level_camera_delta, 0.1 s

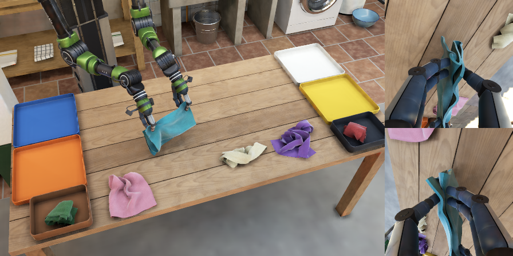R -198 1201 1094, 14 98 -16, -58 21 79, 7, tips 0 -21 145, 12 3 146, -12 3 147. L -48 1202 1223, 13 98 -16, 68 -21 -70, 8, tips 0 20 146, 12 -5 147, -12 -6 147. Base. Camera 1393, 0 74 67, 100 0 0

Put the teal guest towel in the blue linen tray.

R500500500500500500493t500507498i500496499m500494498 L500500500500500500492t500491497i500507497m500507497 B482492473
